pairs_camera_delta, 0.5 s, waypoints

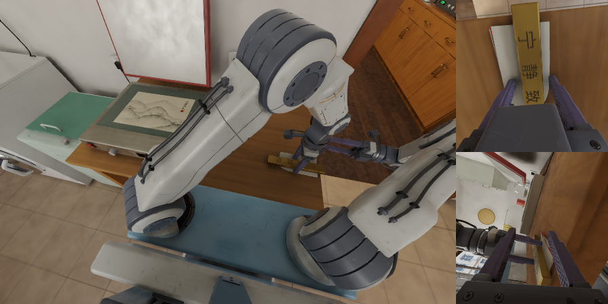R 401 -34 603, -95 -23 19, 9 39 92, 54. L 270 45 604, 0 54 84, -21 82 -52, 56. Camera 1335, 0 -53 -84

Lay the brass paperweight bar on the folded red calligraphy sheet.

R: position x=+56 y=+3 z=-29 rotation rx=-7.1 ry=+4.9 rz=+1.2 grip=+16 | L: position x=-2 y=-22 z=-32 rotation rx=-0.2 ry=-0.1 rz=+0.0
